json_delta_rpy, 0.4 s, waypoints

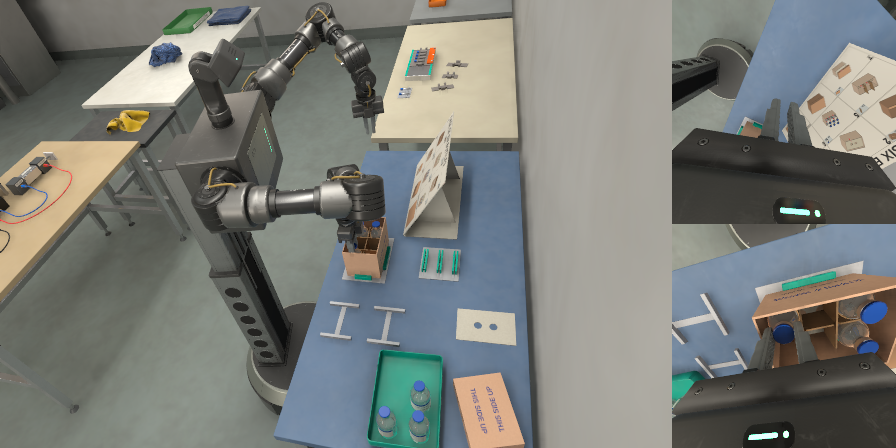R 360 -74 127, 1 1 -100, 17 99 1, 27. L 431 348 297, 0 0 -100, 99 13 0, 12. Base. Camera 564 -1090 1222, -17 71 -69, 98 7 -17

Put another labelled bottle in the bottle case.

{"right": {"position": {"x": -0.5, "y": 0.2, "z": -8.2}, "grip": 0.38}, "left": {"position": {"x": -0.4, "y": 0.1, "z": 0.4}}}
